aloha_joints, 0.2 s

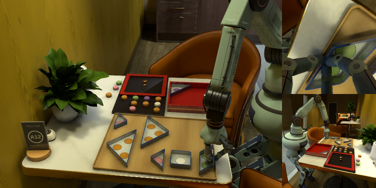R joints -58 36 117 -20 24 68, 194 376 775, 0 0 -100, 99 14 0, 3, tips 0 -17 144, 5 -2 144, -5 -2 144. Torso joints 230. Base. Camera 184 1243 1538, 26 -82 -50, -96 -29 -2
[-1.013, 0.624, 2.036, -0.354, 0.415, 1.191, 0.02, 0.000, -0.017, 0.144, 0.005, -0.002, 0.144, -0.005, -0.002, 0.144, 0.230, 0.000, 0.000, 0.000]

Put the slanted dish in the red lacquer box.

[-1.013, 0.615, 2.035, -0.353, 0.422, 1.190, 0.08, 0.000, -0.005, 0.138, -0.016, -0.009, 0.130, 0.016, -0.009, 0.130, 0.230, 0.000, 0.000, 0.000]
